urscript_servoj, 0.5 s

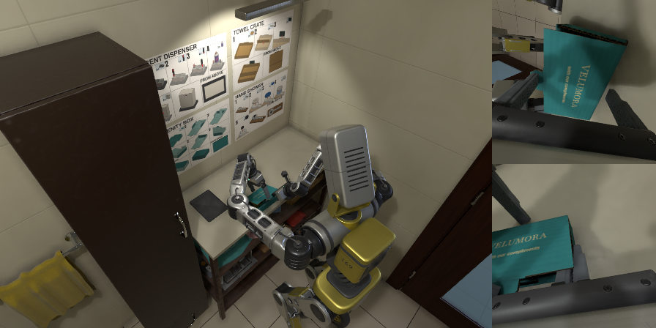R joints 107 15 -133 119 -146 64 -56, 465 -53 858, 71 8 -70, 11 -99 -1, 2. L joints 85 10 -89 56 -70 95 -38, 482 28 895, -38 -18 -91, 92 8 -39, 110. Torso joints 373. Base. Camera -257 662 2032, 58 -43 -69, -60 -80 0
servoj([1.8591, 0.2669, -2.3259, 2.0775, -2.5540, 1.1110, -0.9789]) # right
rq_move(251) # right
servoj([1.4836, 0.1818, -1.5609, 0.9742, -1.2293, 1.6560, -0.6552]) # left
rq_move(1) # left
set_torso([0.373])
set_base([0.000, 0.000, 0.0000])

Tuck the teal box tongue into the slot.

servoj([1.8489, 0.2657, -2.3298, 2.0719, -2.5581, 1.1106, -0.9723]) # right
rq_move(255) # right
servoj([1.4783, 0.2262, -1.5663, 1.0640, -1.2505, 1.6075, -0.6106]) # left
rq_move(0) # left
set_base([0.000, 0.000, -0.0002])
